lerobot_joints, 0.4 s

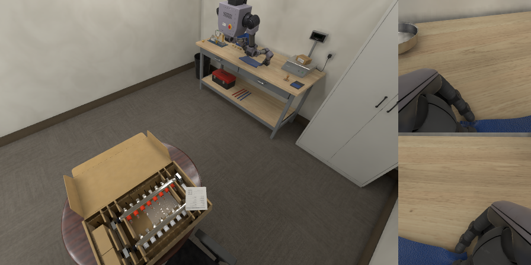R joints 16 -4 66 20 -58 15, 527 -141 170, -20 54 -82, 94 -13 -31, 2, tips 15 34 125, 21 57 126, 5 44 74, -11 40 66, -27 38 60. L joints 22 -1 57 29 -52 4, 562 157 169, -15 -53 -83, -98 -5 21, 0, tips 15 -35 125, 21 -56 126, 5 -43 75, -11 -40 66, -27 -38 60. Torso joints 697. Base. Camera -1493 -1449 1338, 39 53 -75, 81 -59 1
{"right_j1.pos": 15.5, "right_j2.pos": -4.1, "right_j3.pos": 66.4, "right_j4.pos": 19.7, "right_j5.pos": -57.8, "right_j6.pos": 15.4, "right_grip.pos": 2, "right_thumb_x.pos": 15.4, "right_thumb_y.pos": 33.6, "right_thumb_z.pos": 124.9, "right_index_x.pos": 21.3, "right_index_y.pos": 57.4, "right_index_z.pos": 125.9, "right_middle_x.pos": 5.0, "right_middle_y.pos": 43.8, "right_middle_z.pos": 74.2, "right_ring_x.pos": -11.3, "right_ring_y.pos": 39.9, "right_ring_z.pos": 66.4, "right_little_x.pos": -27.0, "right_little_y.pos": 37.6, "right_little_z.pos": 59.8, "left_j1.pos": 21.6, "left_j2.pos": -1.0, "left_j3.pos": 57.1, "left_j4.pos": 28.8, "left_j5.pos": -52.1, "left_j6.pos": 4.2, "left_grip.pos": 0, "left_thumb_x.pos": 15.2, "left_thumb_y.pos": -34.8, "left_thumb_z.pos": 124.8, "left_index_x.pos": 21.2, "left_index_y.pos": -56.4, "left_index_z.pos": 126.3, "left_middle_x.pos": 5.0, "left_middle_y.pos": -43.4, "left_middle_z.pos": 74.5, "left_ring_x.pos": -11.3, "left_ring_y.pos": -40.0, "left_ring_z.pos": 66.2, "left_little_x.pos": -27.1, "left_little_y.pos": -37.7, "left_little_z.pos": 59.8, "t1.pos": 697.3, "forward.pos": 0.0, "left.pos": 0.0, "turn_left.pos": 0.0}

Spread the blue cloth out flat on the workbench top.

{"right_j1.pos": 16.4, "right_j2.pos": -4.3, "right_j3.pos": 65.4, "right_j4.pos": 18.8, "right_j5.pos": -61.4, "right_j6.pos": 17.4, "right_grip.pos": 0, "right_thumb_x.pos": 15.3, "right_thumb_y.pos": 40.7, "right_thumb_z.pos": 123.5, "right_index_x.pos": 20.3, "right_index_y.pos": 50.0, "right_index_z.pos": 125.2, "right_middle_x.pos": 5.0, "right_middle_y.pos": 43.8, "right_middle_z.pos": 74.7, "right_ring_x.pos": -11.3, "right_ring_y.pos": 39.9, "right_ring_z.pos": 66.7, "right_little_x.pos": -27.0, "right_little_y.pos": 38.3, "right_little_z.pos": 59.3, "left_j1.pos": 21.2, "left_j2.pos": -1.1, "left_j3.pos": 58.0, "left_j4.pos": 27.6, "left_j5.pos": -54.5, "left_j6.pos": 6.0, "left_grip.pos": 0, "left_thumb_x.pos": 15.0, "left_thumb_y.pos": -42.3, "left_thumb_z.pos": 124.5, "left_index_x.pos": 19.9, "left_index_y.pos": -47.0, "left_index_z.pos": 124.2, "left_middle_x.pos": 5.0, "left_middle_y.pos": -42.9, "left_middle_z.pos": 74.1, "left_ring_x.pos": -11.3, "left_ring_y.pos": -40.0, "left_ring_z.pos": 66.3, "left_little_x.pos": -26.9, "left_little_y.pos": -38.2, "left_little_z.pos": 59.5, "t1.pos": 697.0, "forward.pos": -0.2, "left.pos": -0.2, "turn_left.pos": 0.0}
